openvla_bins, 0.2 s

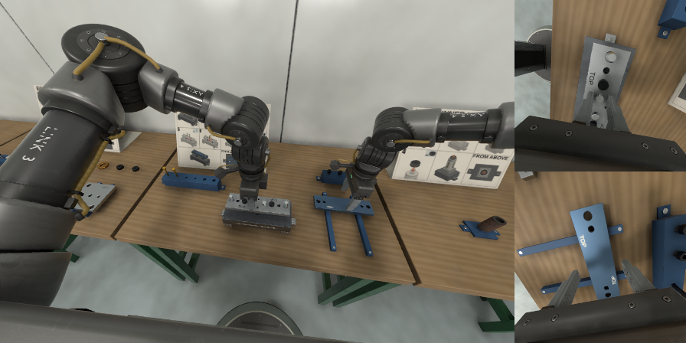R 323 93 615, 0 70 72, 14 -71 69, 76. L -16 91 557, 0 70 72, 14 -71 69, 24. Base. Camera 578, 0 -70 -72

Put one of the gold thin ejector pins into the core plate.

128 128 128 128 128 128 176 128 127 127 128 128 128 56 128 128 128
